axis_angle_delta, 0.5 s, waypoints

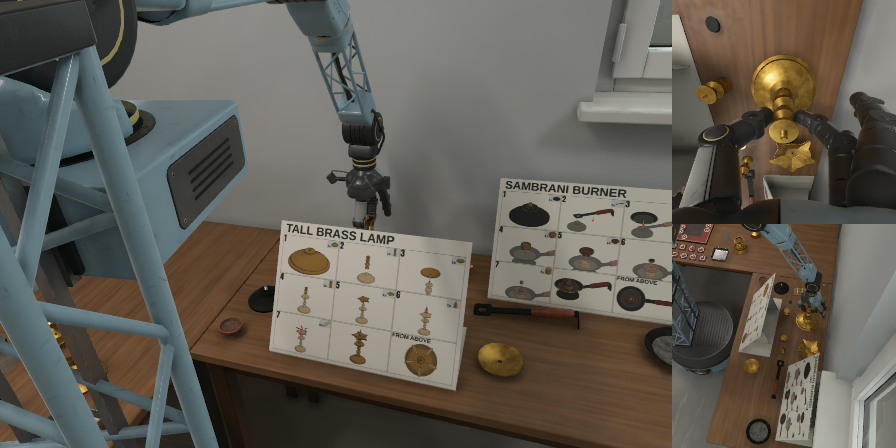R 833 -116 132, 0 0 -100, 99 -13 0, 27, tips 0 -26 176, 30 94 176, 0 24 178, -30 97 176. Camera -279 -336 805, 83 23 -50, 22 -97 -7

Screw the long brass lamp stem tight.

position: 0.1 -0.1 0.1; rotation: 0.00 0.00 -1.00 47.3; gripper: 1.2; thumb: 0.0 0.8 -0.3; index: 0.0 0.0 0.0; middle: 0.0 -1.3 -0.4; ring: 0.0 0.0 0.0
